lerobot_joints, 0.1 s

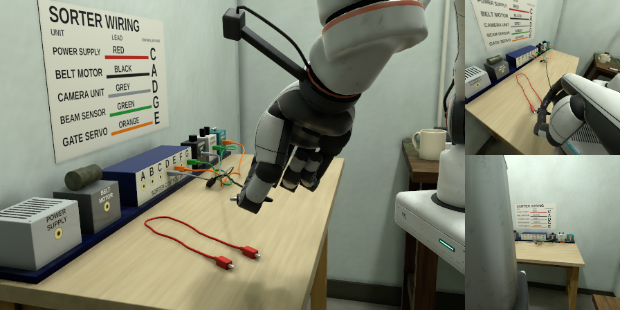R joints -45 28 87 -72 109 131, 570 258 118, 41 -10 -91, -23 -97 0, 0, tips 25 51 154, 26 80 157, 9 64 89, -15 62 79, -32 60 72. Torso joints 382. Base. Camera 642 814 303, -10 -97 -20, -99 10 -3
{"j1.pos": -45.0, "j2.pos": 27.9, "j3.pos": 87.3, "j4.pos": -72.1, "j5.pos": 108.9, "j6.pos": 130.8, "grip.pos": 0, "thumb_x.pos": 25.0, "thumb_y.pos": 51.0, "thumb_z.pos": 153.8, "index_x.pos": 26.2, "index_y.pos": 79.8, "index_z.pos": 156.8, "middle_x.pos": 9.4, "middle_y.pos": 64.5, "middle_z.pos": 88.6, "ring_x.pos": -14.9, "ring_y.pos": 61.9, "ring_z.pos": 78.8, "little_x.pos": -31.6, "little_y.pos": 60.1, "little_z.pos": 71.6, "t1.pos": 381.7, "forward.pos": 0.0, "left.pos": 0.0, "turn_left.pos": 0.0}

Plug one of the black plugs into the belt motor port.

{"j1.pos": -45.3, "j2.pos": 28.5, "j3.pos": 86.3, "j4.pos": -72.3, "j5.pos": 109.6, "j6.pos": 130.5, "grip.pos": 0, "thumb_x.pos": 27.3, "thumb_y.pos": 60.1, "thumb_z.pos": 150.2, "index_x.pos": 26.9, "index_y.pos": 70.6, "index_z.pos": 151.7, "middle_x.pos": 9.4, "middle_y.pos": 64.5, "middle_z.pos": 88.7, "ring_x.pos": -14.3, "ring_y.pos": 62.2, "ring_z.pos": 77.7, "little_x.pos": -31.2, "little_y.pos": 60.1, "little_z.pos": 71.1, "t1.pos": 381.7, "forward.pos": 0.1, "left.pos": 0.0, "turn_left.pos": 0.0}
